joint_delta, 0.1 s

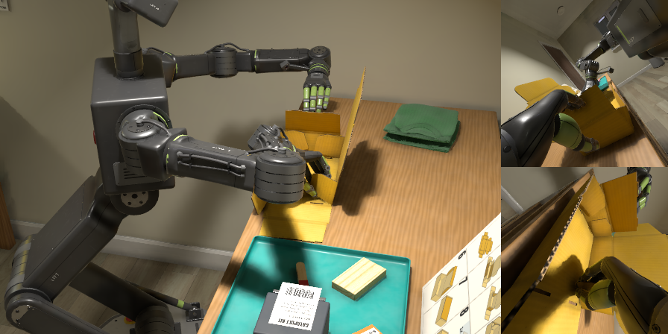R joints 95 43 -109 131 32 -65 42, 448 -105 863, 44 -30 -85, 59 81 1, 0, tips 19 40 124, 26 53 125, 4 50 124, -12 48 120, -27 49 109. L joints 73 40 -67 62 147 -91 -86, 493 147 946, -19 -57 -80, 25 76 -60, 75, tips 15 -7 127, 21 -95 127, 4 -99 126, -12 -102 121, -28 -101 104. Torso joints 337. Base. Camera 67 -1422 1732, 14 85 -50, 98 -17 -2

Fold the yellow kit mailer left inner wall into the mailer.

R489498490496497507499500t499529486i493483492m500495496r500499499l500500500 L499497500520482513508521t500522495i501483494m500488497r500491498l500495497 T501 B500500500
